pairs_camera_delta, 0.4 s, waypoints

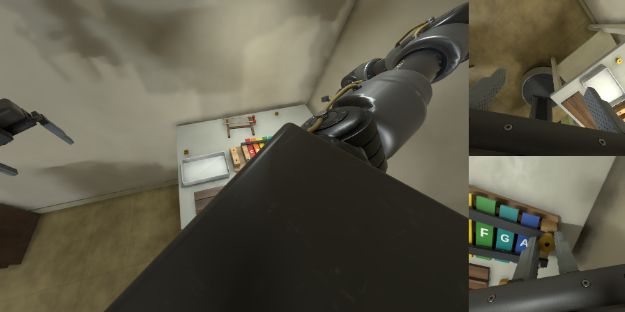R 470 -138 811, 0 54 84, 73 -57 37, 23. L -473 -5 380, 0 54 84, 66 -63 41, 110. Base. Head -49 57. Camera 691, 0 -54 -84

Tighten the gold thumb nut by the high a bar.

R: position x=+0 y=+0 z=-1 rotation rx=+0.0 ry=+28.6 rz=+44.6 grip=-6 | L: position x=+0 y=+0 z=+0 | base forward=+0 left=+0 turn_left=+0.0 | head pan=+0.1 tilt=+0.0
